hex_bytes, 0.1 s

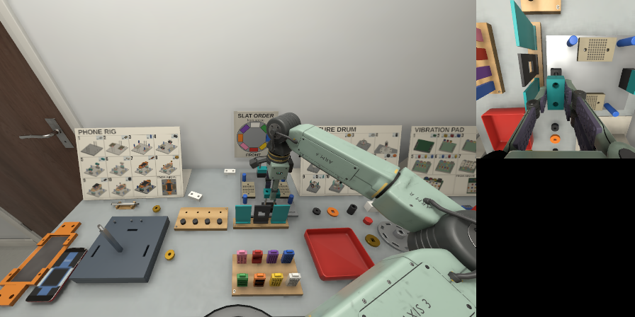R 120 436 403, 0 100 0, 1 0 100, 27. Base. Head 0 36. Camera 557, 0 59 81, 100 0 0

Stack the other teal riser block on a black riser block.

802803882800800800D8D800800800800800
